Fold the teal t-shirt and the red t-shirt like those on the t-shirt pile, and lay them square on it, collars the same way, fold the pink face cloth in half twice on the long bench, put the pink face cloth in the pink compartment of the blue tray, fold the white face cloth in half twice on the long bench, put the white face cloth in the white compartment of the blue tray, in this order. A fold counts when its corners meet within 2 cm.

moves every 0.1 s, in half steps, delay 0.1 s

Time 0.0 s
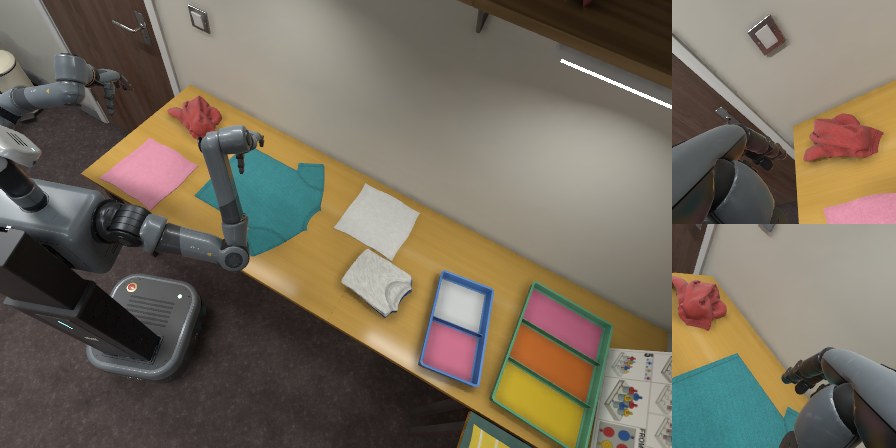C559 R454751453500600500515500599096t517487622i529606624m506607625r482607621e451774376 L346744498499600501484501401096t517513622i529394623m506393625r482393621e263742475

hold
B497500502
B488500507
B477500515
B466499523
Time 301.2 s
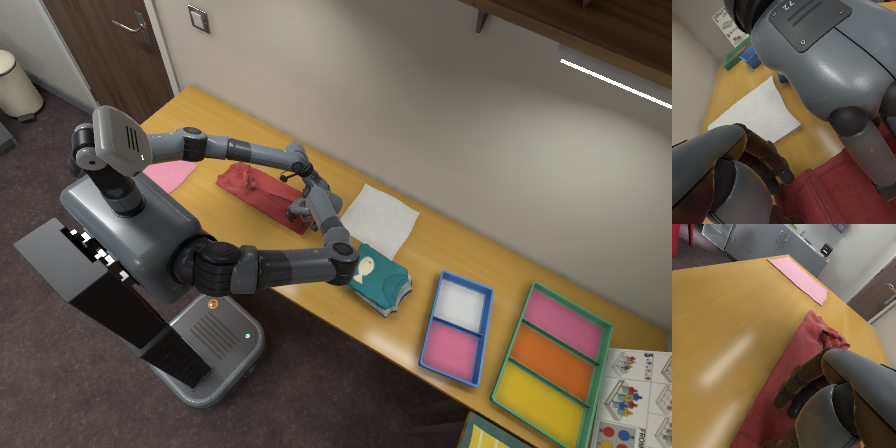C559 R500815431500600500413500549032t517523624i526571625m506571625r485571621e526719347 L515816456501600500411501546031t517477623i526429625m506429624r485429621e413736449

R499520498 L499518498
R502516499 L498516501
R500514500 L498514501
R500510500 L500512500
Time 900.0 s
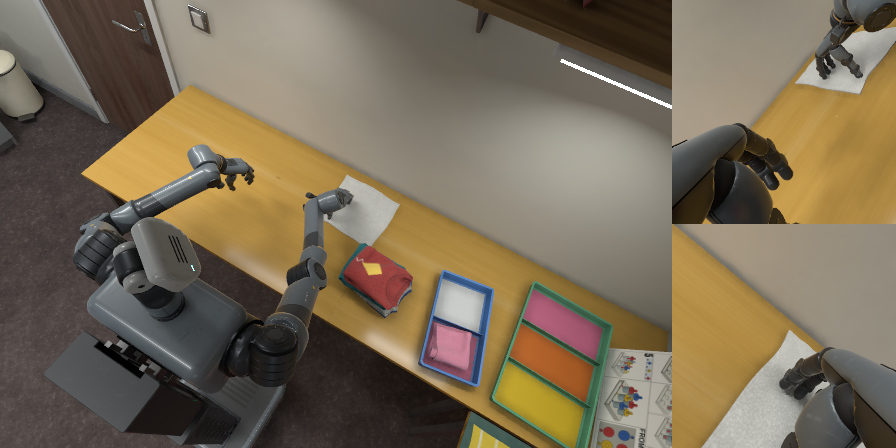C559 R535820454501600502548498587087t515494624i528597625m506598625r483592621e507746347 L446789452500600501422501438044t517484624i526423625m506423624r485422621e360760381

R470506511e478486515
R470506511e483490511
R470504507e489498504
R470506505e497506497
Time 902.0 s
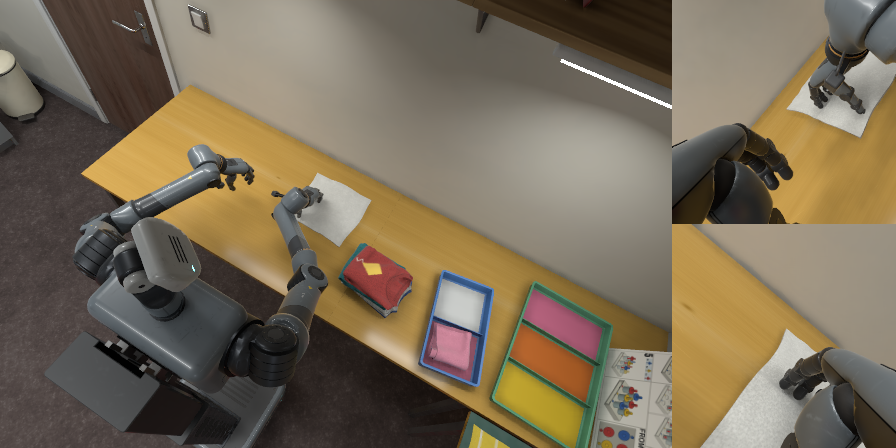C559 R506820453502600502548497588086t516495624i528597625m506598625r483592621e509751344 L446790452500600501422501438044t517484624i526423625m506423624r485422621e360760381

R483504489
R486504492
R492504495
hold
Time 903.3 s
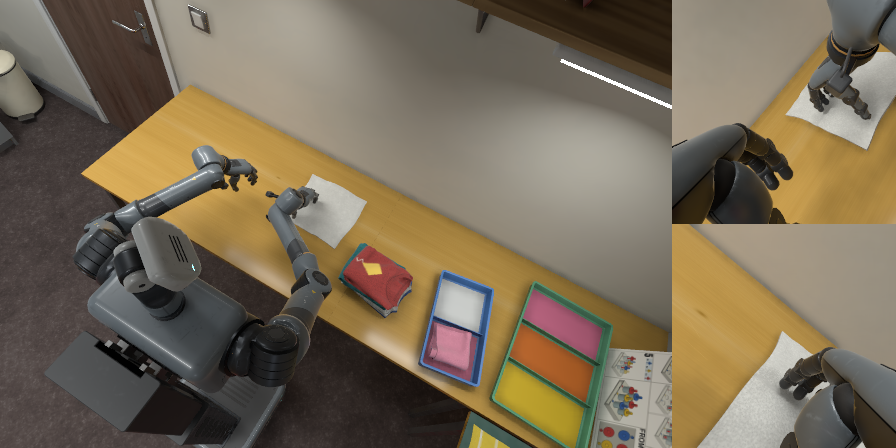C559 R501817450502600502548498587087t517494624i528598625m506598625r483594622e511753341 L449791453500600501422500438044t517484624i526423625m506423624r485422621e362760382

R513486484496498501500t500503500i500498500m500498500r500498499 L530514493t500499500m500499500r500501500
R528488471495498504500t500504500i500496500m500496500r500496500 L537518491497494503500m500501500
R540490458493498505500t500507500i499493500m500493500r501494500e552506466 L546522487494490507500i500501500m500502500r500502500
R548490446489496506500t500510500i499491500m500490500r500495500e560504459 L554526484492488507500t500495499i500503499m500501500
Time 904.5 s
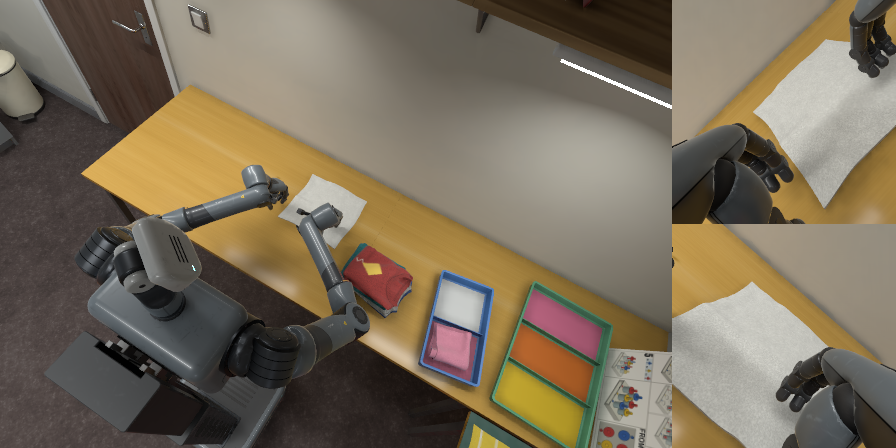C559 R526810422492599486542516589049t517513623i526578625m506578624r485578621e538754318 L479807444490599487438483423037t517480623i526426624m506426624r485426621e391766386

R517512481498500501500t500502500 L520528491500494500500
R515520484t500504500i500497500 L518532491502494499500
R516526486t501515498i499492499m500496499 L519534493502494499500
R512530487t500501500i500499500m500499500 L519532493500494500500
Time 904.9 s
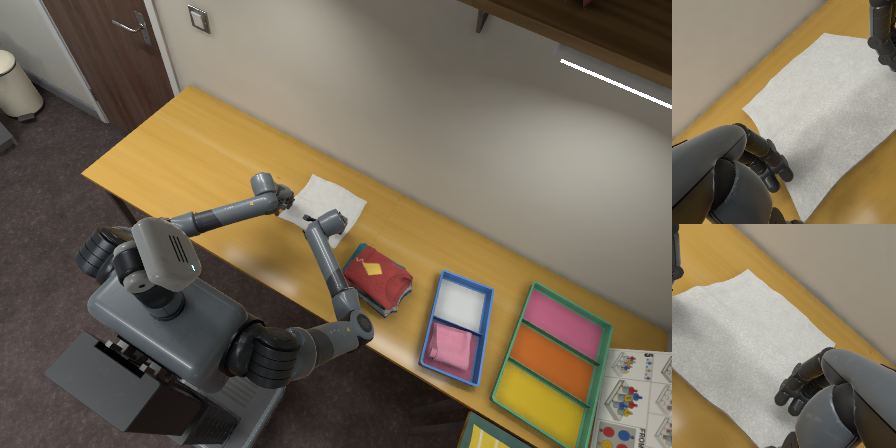C559 R530812417492599485542517589040t517518624i526574625m506575624r485575621e540754313 L484814442491598485442483420038t517480623i526426625m506426624r485426621e396767385

R509528490i500502500 L517528494
R507522491 L511520496502498499500
R504514492 L505512496502498499500
R501508496
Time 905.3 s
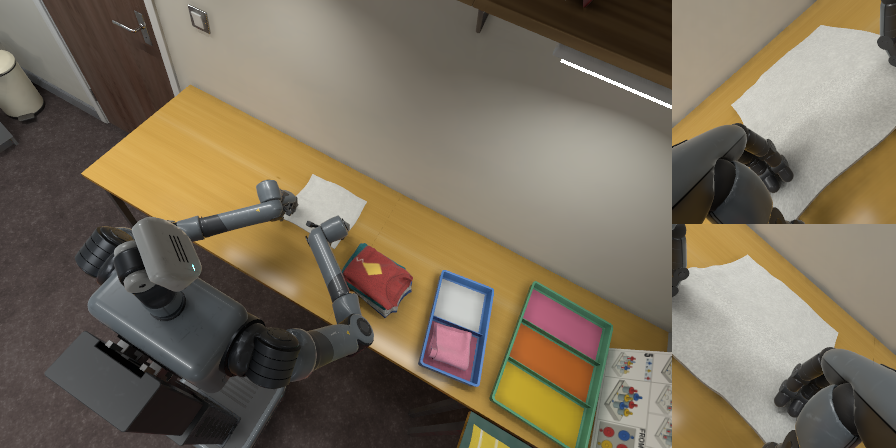C559 R532818415491599485541517589037t517520623i526573624m506573624r485575621e540756311 L487820441491599485445483418038t517480623i526426624m506426624r485426621e399768383

L501504497
Rm500501500
hold
Lm500499501
Ri500500501
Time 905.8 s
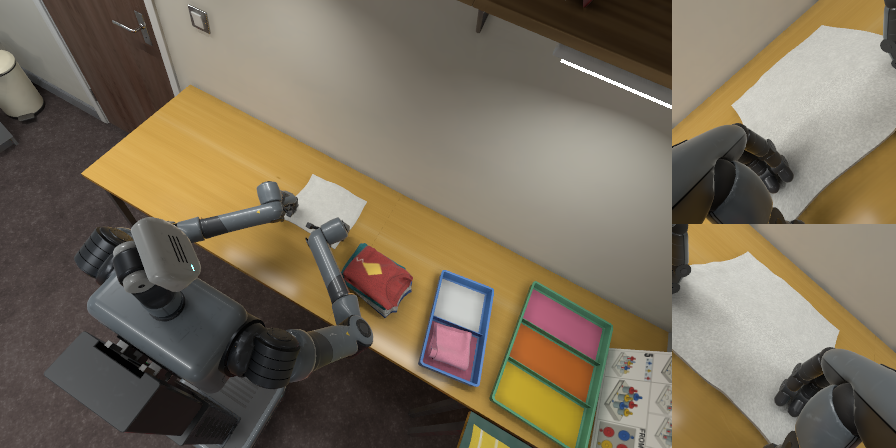C559 R532819414492599485542517589038t517519624i526574624m506574624r485575621e540756311 L488820441492599486445484418037t517481623i526426624m506427624r485426621e399768383

R499500498m500501501 L497502497m500498501
R495500491 L492502490i500499501
R489502483 L484500480
R486502473 L480502473
R482500468 L476502470i500501500
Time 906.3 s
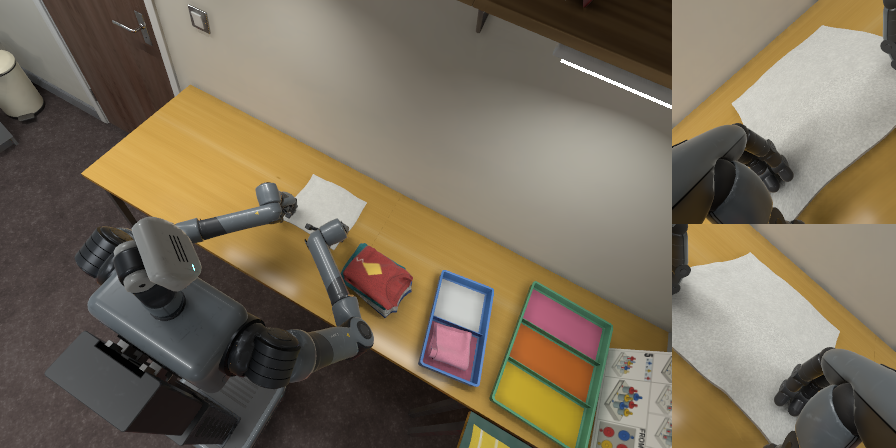C559 R531819413492599485542517589039t517519624i526574625m506575625r485575621e540757309 L487820439492599486445484418039t517481623i526425625m506425625r485426621e397769382

R479500465i500500499m500499500e509502473 L475502467
R478502463 L476502464498500501500
R479500461 L475502460m500501500
R478500457 L472504459
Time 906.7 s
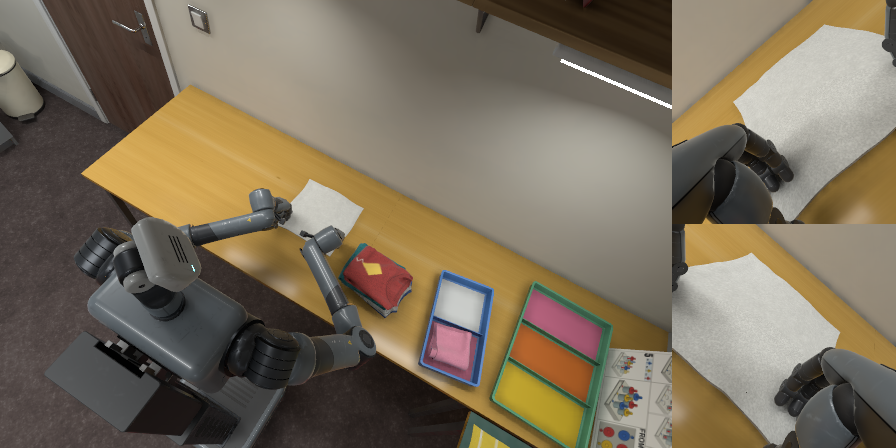C559 R527819406492599485542517589038t517519624i526574625m506574625r485575621e542758303 L482819432492599486445484418039t517481623i526426625m506425625r485426621e391772378

R475498456 L471504455i500501499
R473498457 L472506453
R471500455 L471506451e463506475
R470504453 L471504449
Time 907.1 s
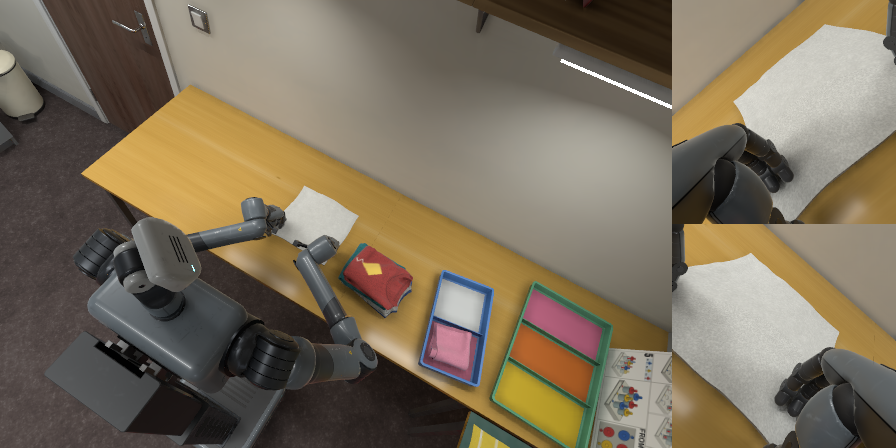C559 R522818396492599485542517589038t517519624i526574624m506574625r485575621e542759295 L477820423492599486445484418038t517481623i526426624m506426625r485426621e385774372

R468504452 L468502448
R466504453 L467502446
R469502452e500500466 L467502444
R473502450e501496463 L469502445
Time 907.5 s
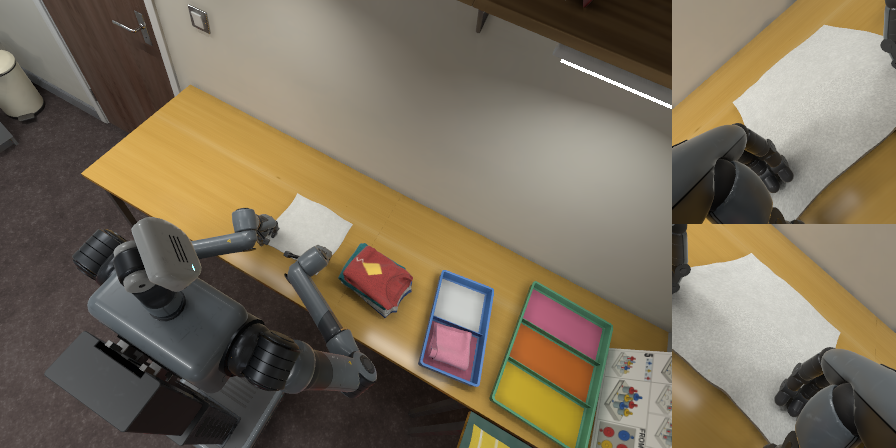C559 R515819386492599486542517589038t517519624i526574624m506574625r485575621e541760286 L470820412492599486445484418038t517481623i526426624m506426625r485426621e377775366

R473502450e499498462 L468502448
R473502450e497498463 L467500450m500500499
R471502451e496498465 L469500452
R471502451m500500499 L472502453i500500501
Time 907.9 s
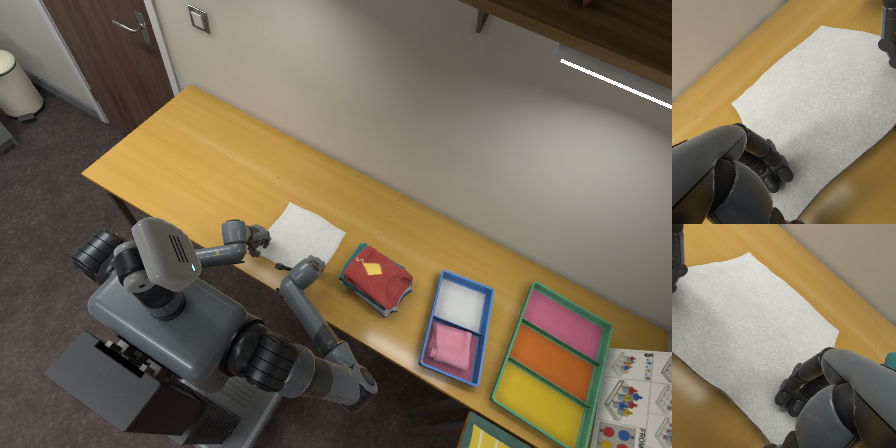C559 R509819375492599486542517589038t517519624i526574624m506574625r485575621e541760278 L464819401492599486445484418038t517481623i526426624m506426625r485426621e369776358

R470502453 L475502454
R473502455 L476502458m500500501
R475500460 L477504460
R479500465i500500501 L480502463
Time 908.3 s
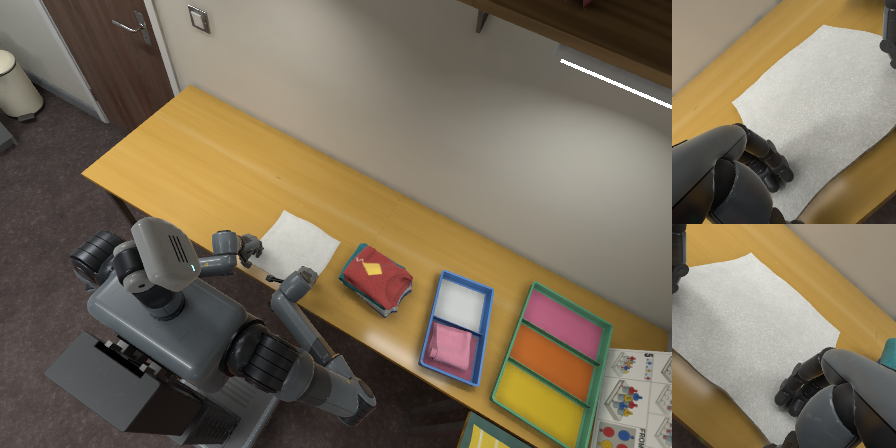C559 R503819365492599485542517589038t517519624i526574624m506574624r485575621e540759270 L458820392492599486445484418038t517481623i526426625m506426624r485426621e362774352

R481502465m500500501 L481502465i500500499
R481502466 L479502467
R483502470i500499500 L480502469
R487502475e499494485 L483500476
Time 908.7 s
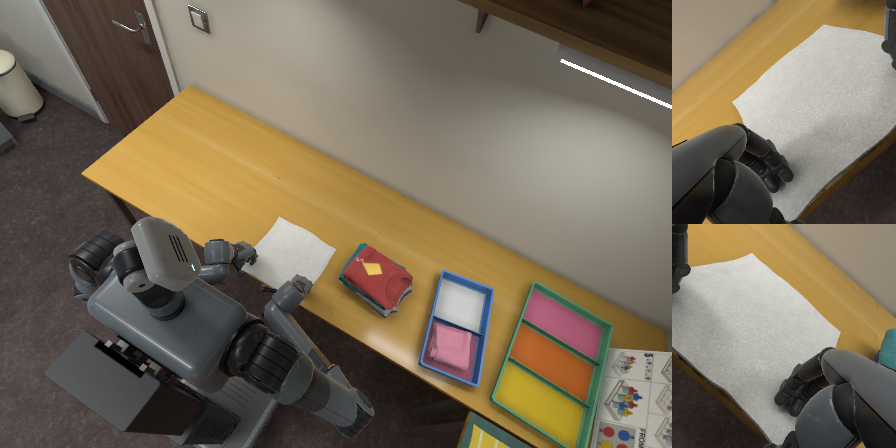C559 R499819358492599485542517589039t517519624i526574625m506574625r485575621e538759265 L454820384492599486445484418038t517481623i526426624m506426625r485426621e357773346

R493504486e502496495 L491500486
hold
R500502500 L500502500
Ri500500499
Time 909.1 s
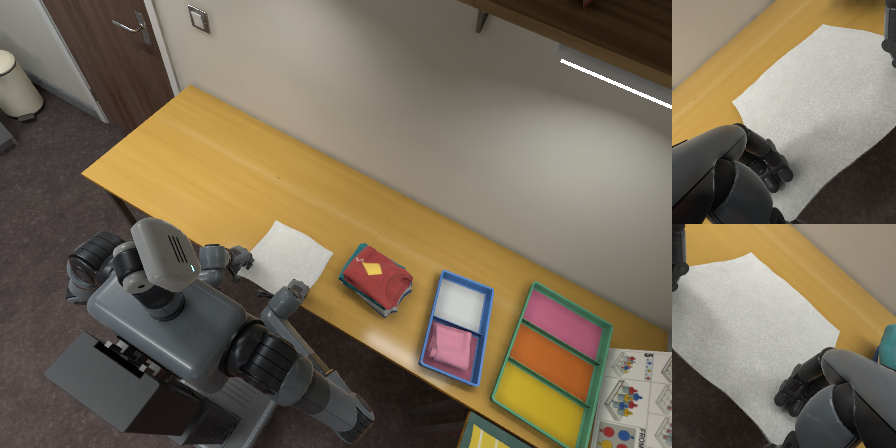C559 R497819354492599486542517589038t517519624i526574625m506574625r485575621e538758263 L452820380492599486445483418038t517481623i526426624m506426625r485426621e355772344

hold
Li500500501
hold
R500498500500500500500m500501500 L500498500m500499500
R497492499501500497500 L502492499504500499500i500499500
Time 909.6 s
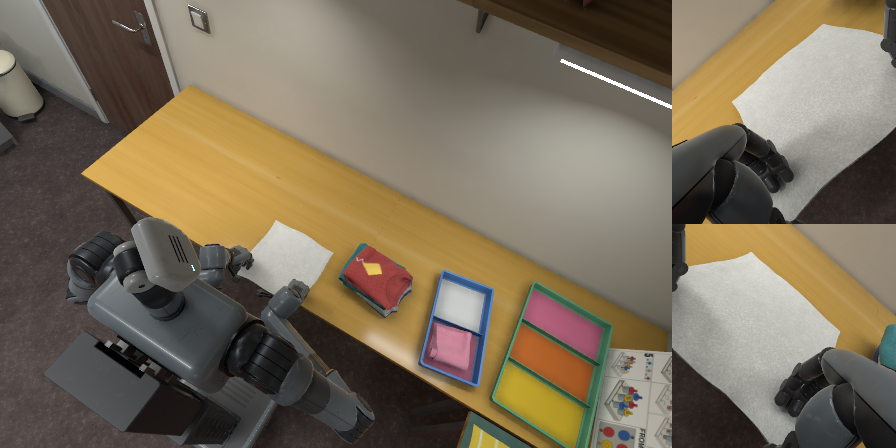C559 R497819354492599485542517589038t517519624i526574624m506574625r485575621e538758263 L452820381492599485445483418038t517481623i526426625m506426625r485426621e355772344

R497488499504500494500t500499500i500501501m500502500r500501500 L504488499508500497500t500501500i500498500m500498500r500499500e495496504
R499484498508500493500m500501500 L503484497509500497500i500499500m500499500
R501486496514500493500i500502500m500501500 L501488497512500493500t500502500i500499500m500499500r500498500
R498492494518500491500t500499500i500501500r500501500 L498496494517500489500r500499500
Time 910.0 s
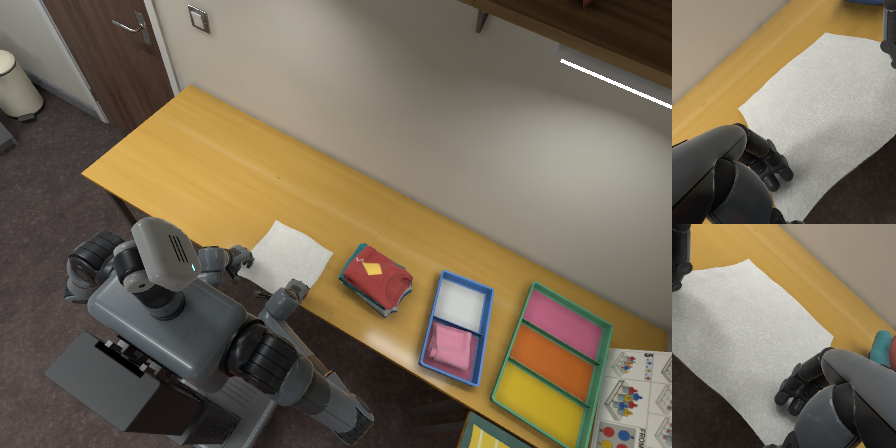C559 R497816354496599490542511590040t517519624i526575625m506575625r485575621e538758262 L453817381494599491445489417040t517481623i526425625m506425625r485425621e354771344

R495500493524500489500t500498500i500502500m500501500r500501500 L495500491524500485500i500499500m500499500r500499500
R494504489531500485500i500501500r500501500 L494502489529500481500r500499500
R491506486534500483500i500501500m500501500r500501500 L493504486531500480500t500501501i500499500m500499500
R491506486536500482500e483492466 L493504486532500478500r500499500
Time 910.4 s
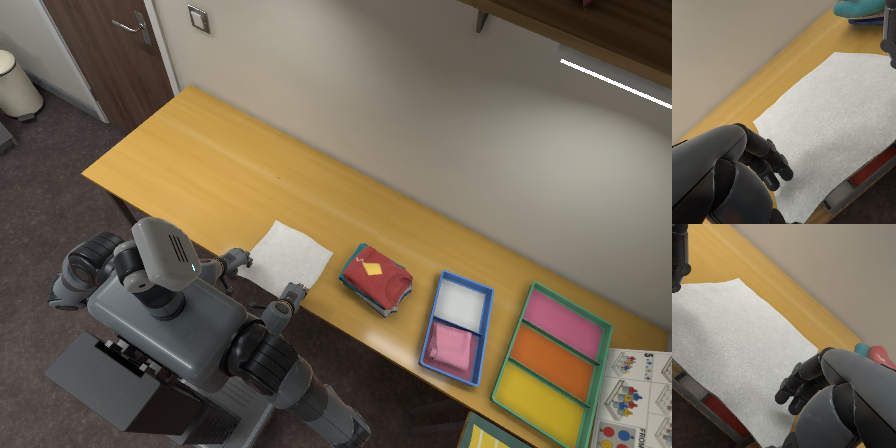C559 R496816353505599509542490590043t517517624i526576625m506576625r485576621e535757255 L452817380505599510445511417042t517483623i526424625m506424625r485424621e348768338

R493508488536500482500 L493508488532500478500t500501500e472474470
R494512489535500485500 L491512488531500480500e477480479
R494514489533500486500 L490516489531500480500
R493514488533500486500 L490516489530500478500
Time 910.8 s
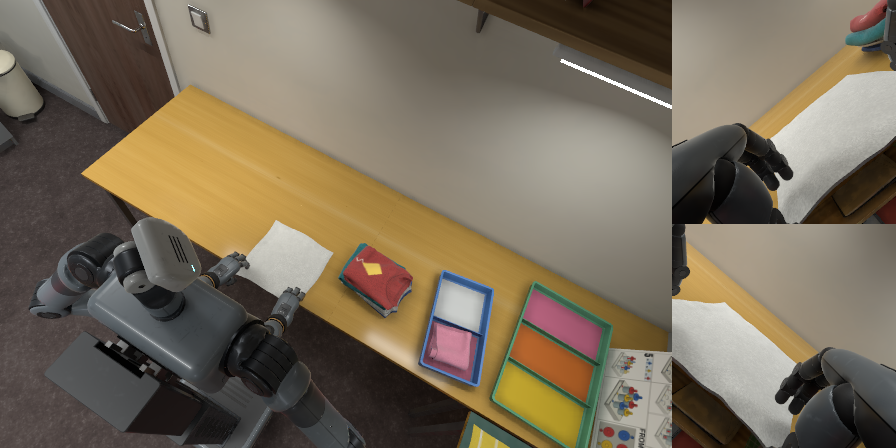C559 R495818351517592534540462583043t517517624i526577625m506577625r485577621e532756248 L451818378520592533449538423044t517484624i526424625m506423625r485423621e342762331

R491514488531498486500 L492516490528500479500
R495514491529498485500 L495516493525500482500
R499514496527500488500 L499516496524502483500
R499514498524500489500 L500514500522502485500
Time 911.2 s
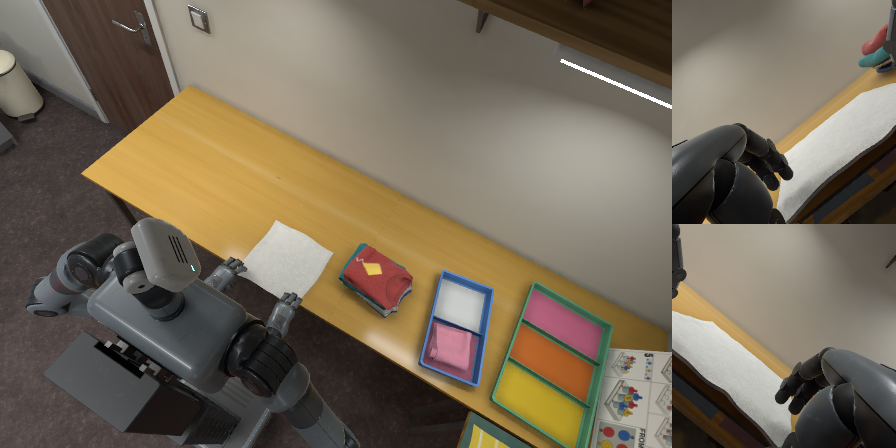C559 R494820350526580554533440572043t517517624i526577625m506577625r485577621e529758247 L450820376532580551456560433044t517484624i526424625m506423625r485423621e341761332

R500512500520500491500 L501512502519500487500
R503510503518500491500 L501512504517500487500
R504510505516500492500 L502510506516500490500
R505508507512500493500 L503508508512500491500
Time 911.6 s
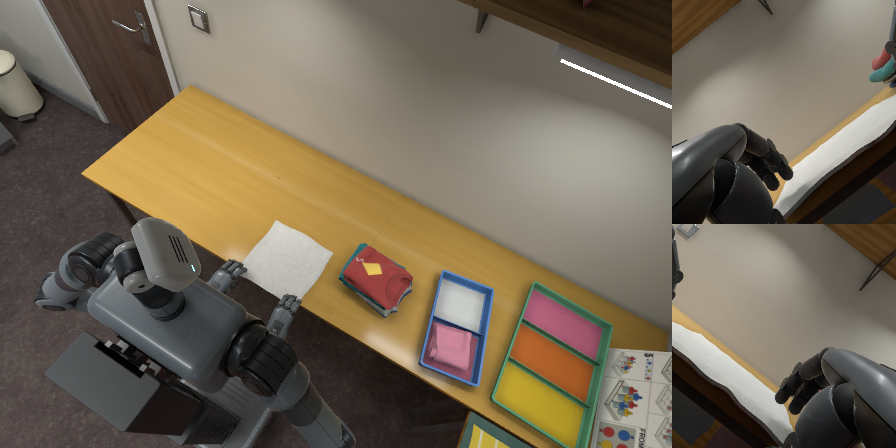C559 R495822350532569566529427562043t517517624i526577625m506577625r485577621e527761250 L450823377540568561462573443044t517484624i526424625m506423625r485423621e343764337

R505504509509500497500 L505504509509500495500
R507500512508500497500 L505500509505500496500
R509500514 L507498512503500497500
R512500515504500499500 L506500517504500499500
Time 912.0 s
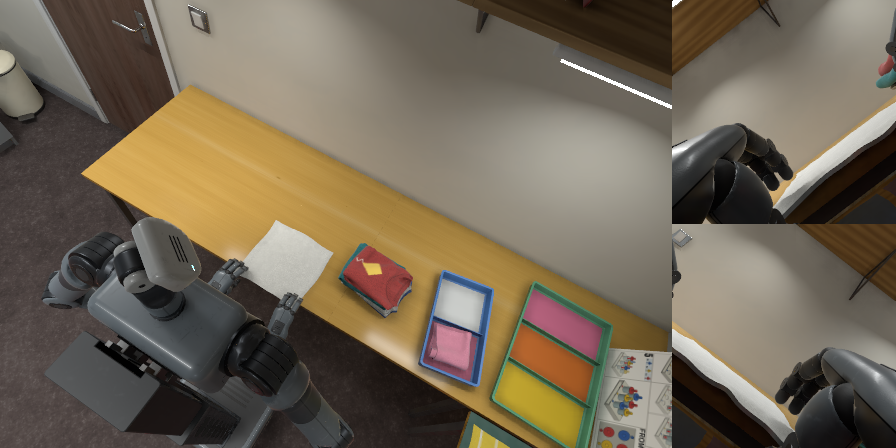C559 R496822353534563570527422557043t517517624i526577625m506577625r485577621e526763253 L452823379542563565465578448044t517484624i526424625m506423625r485423621e346766339

R510500516 L508502516
R507500512 L507502512502500499500
R503500508 L505500507
hold
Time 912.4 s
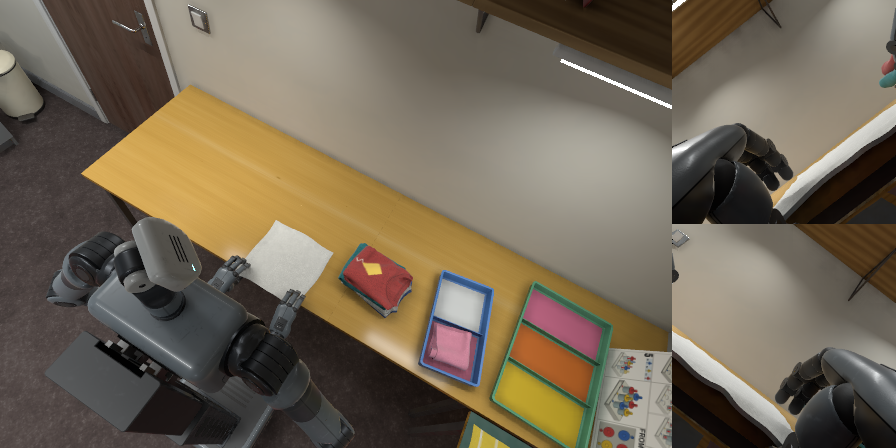C559 R498823356534562571526421556043t517517624i526577625m506577625r485577621e527764254 L453823382543561566466579449044t517484624i526424625m506423625r485423621e347767340

R500498500
hold
hold
R501498502i500499500m500499500 L500496500t500499500m500501500r500501500
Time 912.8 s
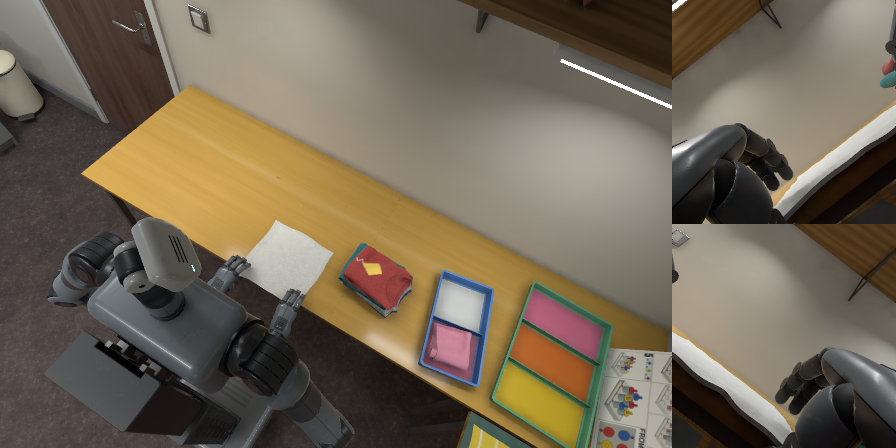C559 R498822356534562571526421556043t517517624i526577625m506577625r485577621e527764254 L453823382543561566466579449044t517484624i526424625m506423625r485423621e347767341

R503494503t500502500i500497500m500497500r500498500 L498492501t500497500i500502500m500503500r500503500
R503488503t500507499i500496499m500498499r501494500 L499488503t501494499i500504499m500502499
R501486504t500502500i500498500m500498500r500498500 L502486506t500498500i500503500m500502500
R501490504t500504500i500497500m500498500r500495500 L502488506t500497500i500503500r500505500
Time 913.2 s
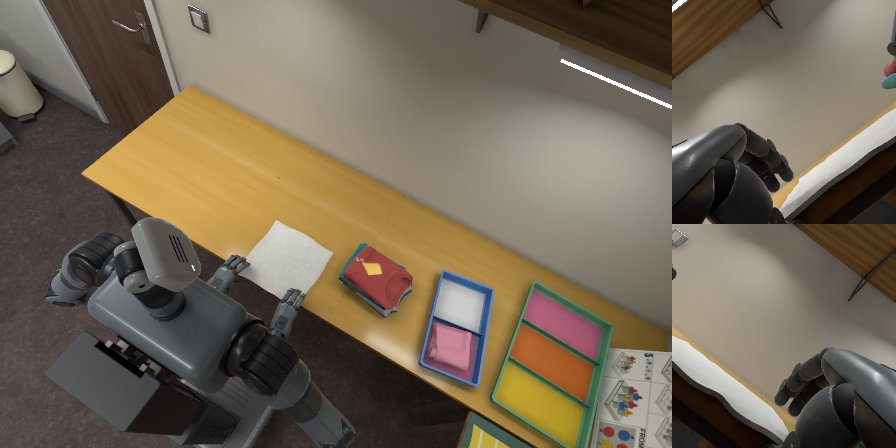C559 R498821356534562571526421556037t517521623i526573624m506575624r485573621e527763254 L453821383543561566466579449038t517480623i526426625m506426624r485425621e347766341

R501492504501500497500t501514497i499492498m500495499r500496500 L501490502t501486498i499508499m500505500r501506500
Rt500502500i500498500m500499500r500498500 L500494500t500499500i500502500m500501500r500502500
R501498502500500500500t500497501i500502501m500500501r500502500 Li500499500m500501500r500498500
Rt499493502m500501501
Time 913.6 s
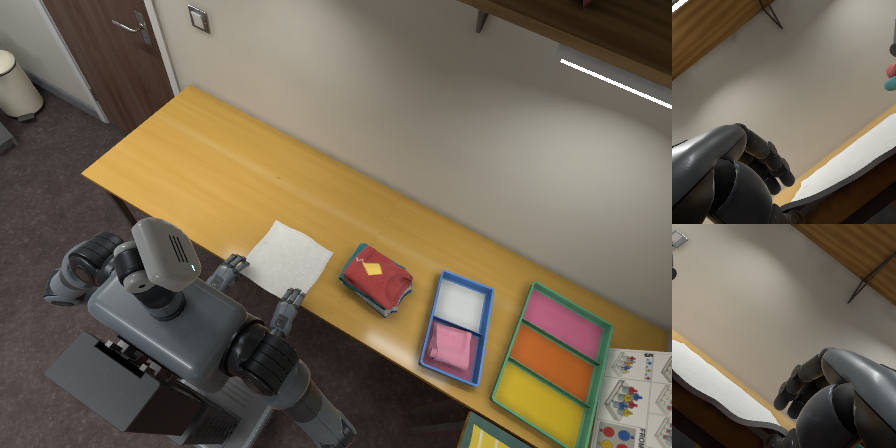C559 R499819357534561571526421556027t517526622i526569624m506572624r485570621e528763254 L453819383543561566466579449028t517474623i526431624m506428624r485430621e346766341

Rt500498500i500501500r500497500 Lt500499500i500501500r500504500
R499500498t500507499i500495499m500498499r501494500 Lt501489498i499507499m500503499r501507500
R499502498t501510498i500494499m500497499 Lt500499500i500501500m500501500r500503500
Rt500502500i500499500m500499500r500499500 Lt500490498i500505499m500504499r500503500
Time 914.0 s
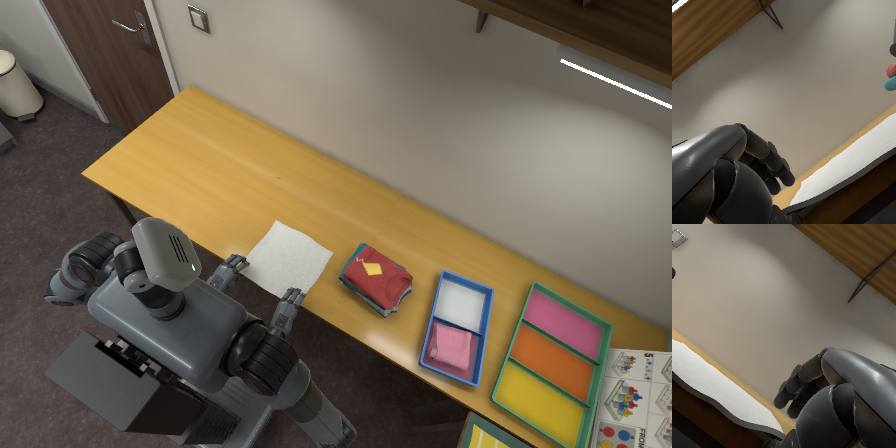C559 R499819357534562571526421556028t517525623i526569624m506571624r486567621e528763254 L453819383543561566466579449024t517472622i525433624m506429624r486433621e346766341

Rt500504499i500498500m500498500r500498500 L499500498t499503501i500500501m500501500r500501500
R499502498m500498500 L499502498t500500501i500502500m500504500
R499504496t500505499i500497499r500498500 L499504496t500501502i500503501m500503501r500504500
R499504496t500503500i500498500m500498500r500498500 L496504495t500498501i500504500m500504501
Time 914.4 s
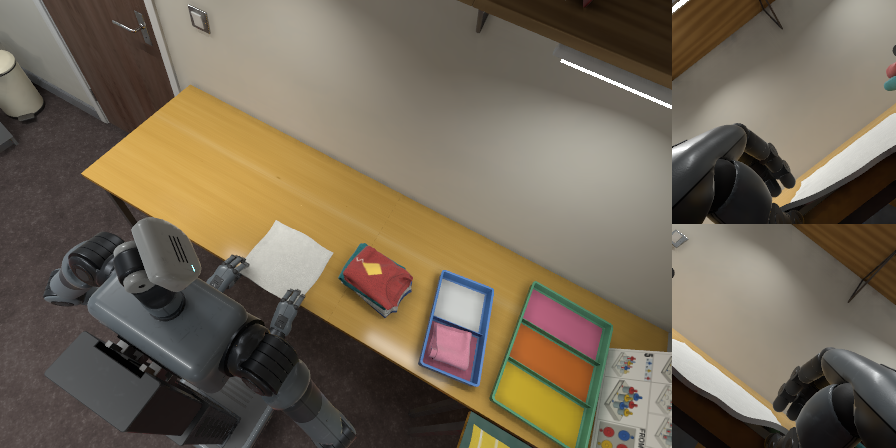C559 R498820357534562571526421556021t517530622i525566624m506569624r486565621e528763254 L453820383543561566466579449023t517472623i525434625m506432624r486434621e346766341

R499504496t500503500i500498500m500498500 L496504495t500496500i500505500m500504500r500506500
R498506494t500504500i500498500m500498500r500498500 L496504495t500494500i500505500m500505500
R498506494t500496502i500500501r500497500 L498504494i500505500m500505500r501506500
R498504494t500499502i500498501m500496501r501494500 L498504494t500495500i499506500m500505500r501506500
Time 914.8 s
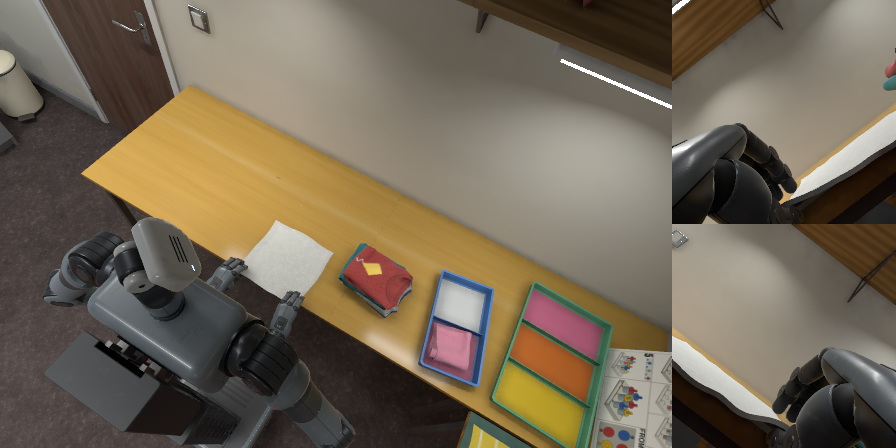C559 R498821356534561571526421556015t517534622i525564624m506567624r486563621e527763254 L453820382543561566466579449012t517467624i525440625m506438625r486440621e346766340

Rt500501501i500497500 Lt500495500i499506500m500505500r501506500
Rt500505500i499495500m500495500r501494500 Lt500495500i499506500m500505500r501506500
Rt500506500i500495500m500494500r501494500 Lt500495500i499507500m500505500r501506500
Rt500505500i500495500m500494500r501494500 L499502498t500493499i499508498m500506499r500505499
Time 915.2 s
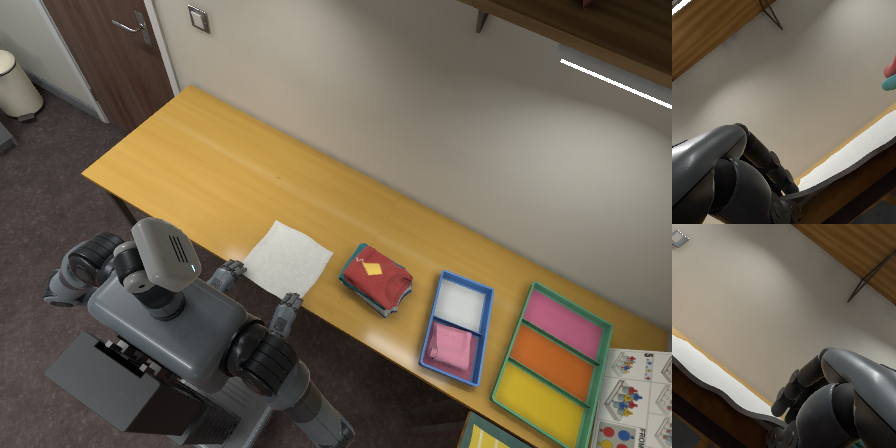C559 R498821355534561571526421556010t517535624i525561625m506562625r487556621e527763254 L452821381543561566466579449002t517464624i524445626m506444625r487448622e346766340

R498500501t500505500i499494500m500494500r501494499 Lt500492499i500506498m500506499
Rt500505500i499495500m500494500r501494499 Lt500495499i500503499m500506500
Rt500505500i499494500m500494500 L500500500m500505500r500501500
Rt500507499i499493499m500493499r500498500 Lt502479493i499513495m500504497
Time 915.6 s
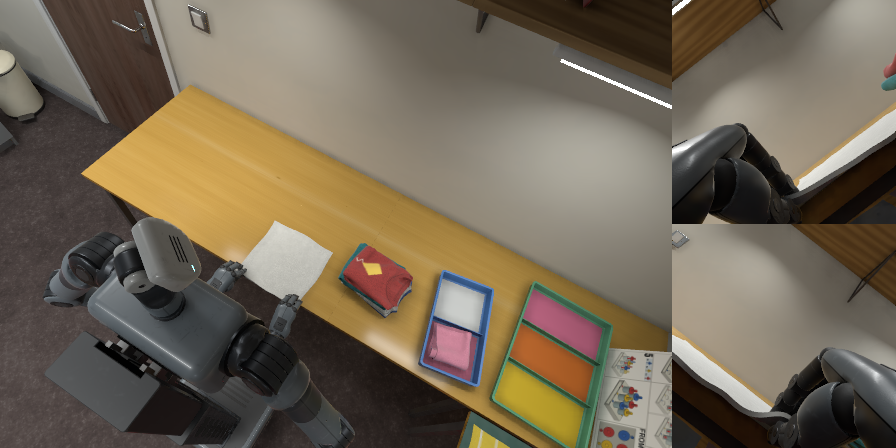C559 R498821355534561571526421556001t517538625i524556626m506555626r487549621e527763254 L452821381543561566466579449000t516465626i524448625m506449625r487452621e346766340

Rt500503499i499492498m500492499 Lt504464485i498520491m500507495
Rt502519494i499488496m500493497 Lt507454476i498526487m500510493
Rt504534486i498480492m500490494
Rt507545476i498475487m500487491
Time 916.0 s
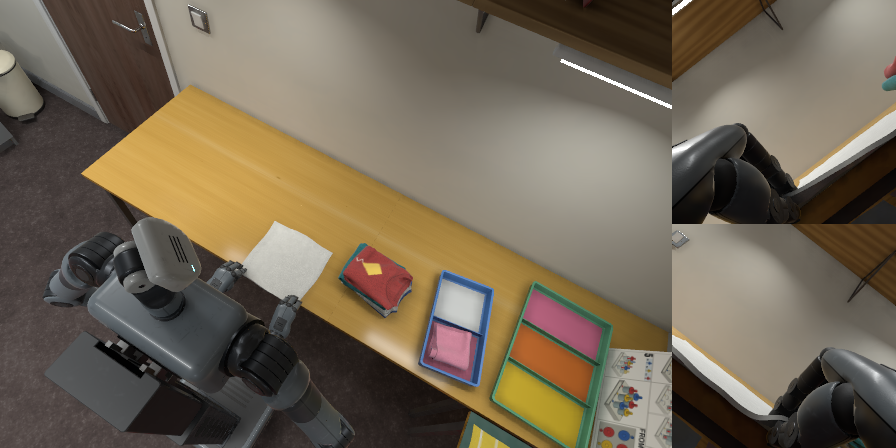C559 R498821355534562571526421556000t516537625i524554626m506552626r487548621e527763254 L452821381543561566466579449000t516463625i524447626m506449625r487453621e346766340

R500500500i498474487
Rt508542477m500485492 Lt507457477
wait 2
R500496500 L499498503
R499490503501498502500 L499492504498502501500
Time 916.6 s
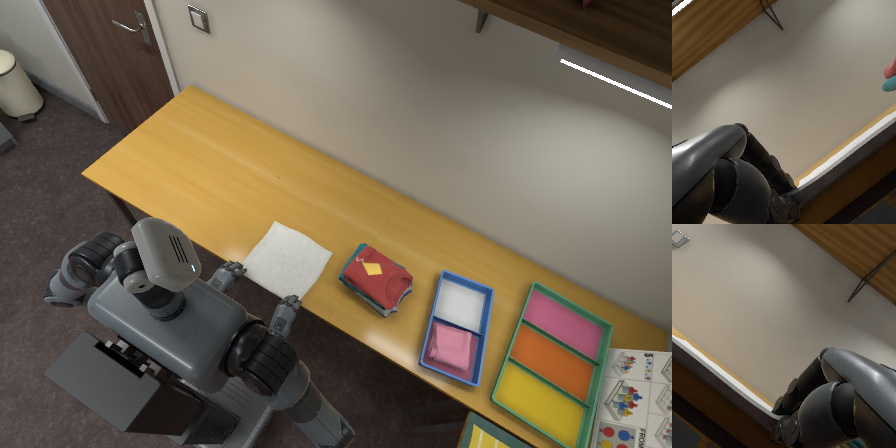C559 R498821355534561571526421556000t514541624i524552625m506554626r487548621e527763254 L452821381543561566466579449000t516462625i524447626m506449624r487453621e346766340

R501482504499496503500 L499484504496502499500
R503476503497496503500 L502476506496502499500
R504474505497498503500 L505474507496502501500
R502472506497498503500 L505474507496502501500
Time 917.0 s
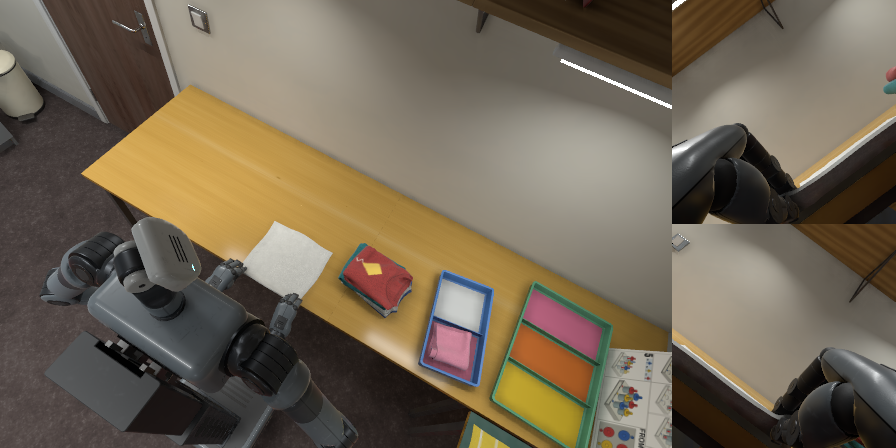C559 R498818356532563571526422557000t514541624i524552625m506554626r487548621e529761253 L453818382544563564465578448000t515461625i524448626m506449624r487453621e344764341

R503474509495498504500 L505474509494502502500
R507476512495500504500 L507476512495502504500
R510476516493500505500 L509476518493500505500
R511476519491500505500 L510476522491500505500
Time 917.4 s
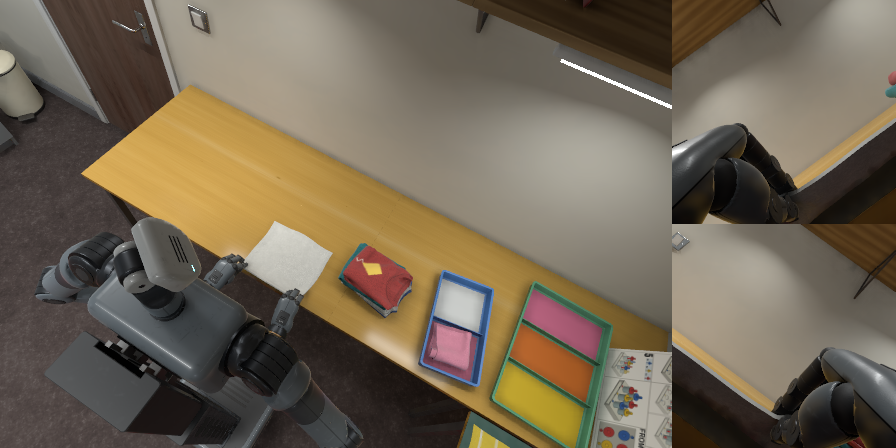C559 R499812358529566569528425560000t514541624i524552625m506554626r487548621e531759252 L454812383544566561463575445000t515461625i524448626m506449624r487453621e342763341

R515474522489500504500 L511476524489500506500
R515474522489500504500 L510478522489500506500
R515476522488500507500e515488507 L513476523490500508500
R515478522488500507500 L513476523488500509500
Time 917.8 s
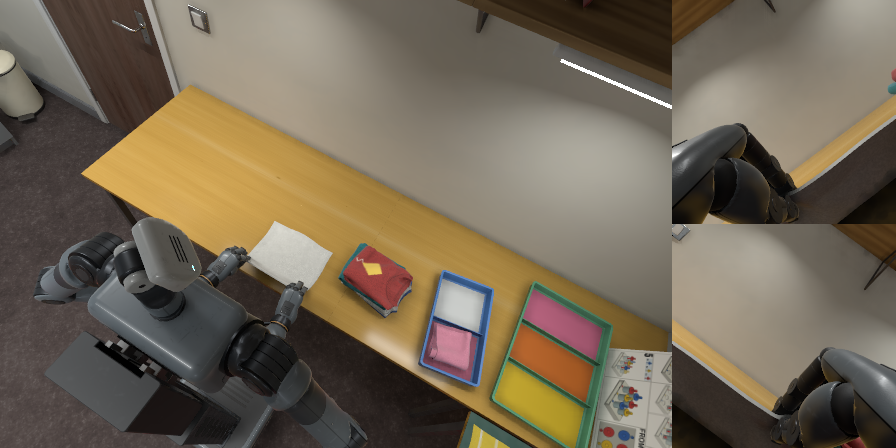C559 R501807362527572564530431566000t514541624i524552625m506554626r487548621e533757251 L456808388541572556460569440000t515461625i524448626m506449624r487453621e341762340

R513478523487500505500 L513478525488498509500
R512480521485500506500 L513480525488498509500
R513480523486500507500 L513480525486500509500
R515480524486500507500 L513480523486500509500
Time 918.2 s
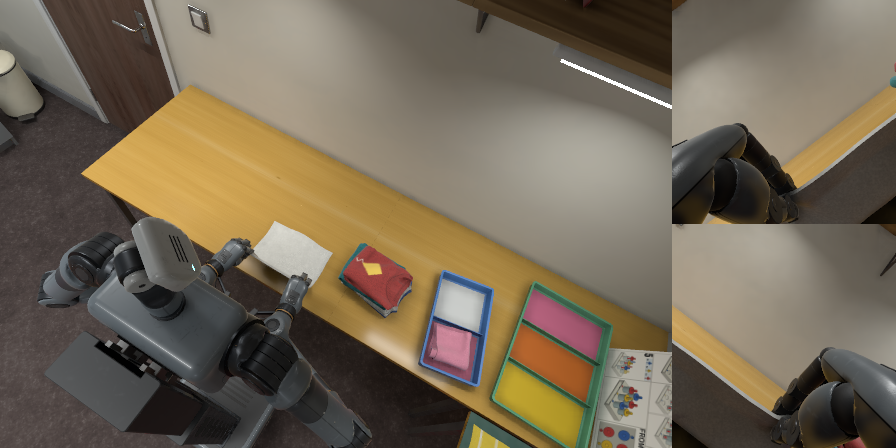C559 R504803367523580556533440572000t514541624i524552625m506554626r487548621e536755253 L459803393535579549456561434000t515461625i524448625m506449624r487453621e344764338

R515480524485500506500 L513480523486500509500
R515480522485500506500 L511482524486500509500
R514482520486502507500 L511484524488500509500
R514484520486502507500 L512486521486500509500
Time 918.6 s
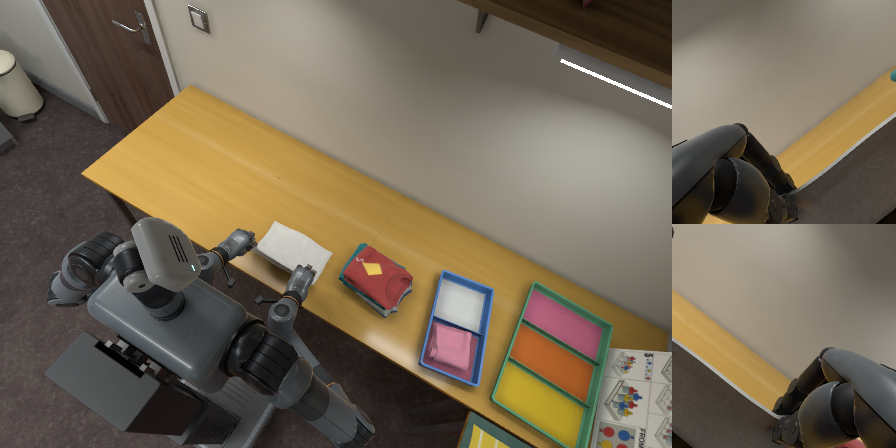C559 R507799371519586547536450579000t514541624i524552625m506554626r487548621e538755256 L462800398530586540452550428000t515461625i524448625m506449624r487453621e347767341

R515488522486500507500 L512488521486498509500
R512492521484500508500 L512490521484498510500
R513494523481500507500 L513492523483500513500
R515496524481500507500 L513492525483500513500
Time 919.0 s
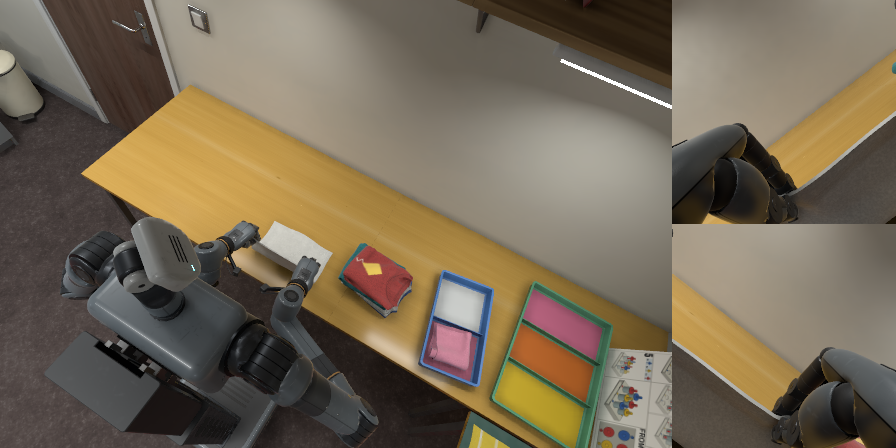C559 R509797376513592537539461583000t514541624i524552625m506554626r487548621e540755261 L464798402524592531450539423000t515461624i524448625m506449624r487453621e352770347

R516496526480500509500 L514494527481500513500
R517496528478500510500 L515496529481500513500
R515496529478500510500e521492552 L515498529480500514500
R513498529478500510500 L515498529480500514500
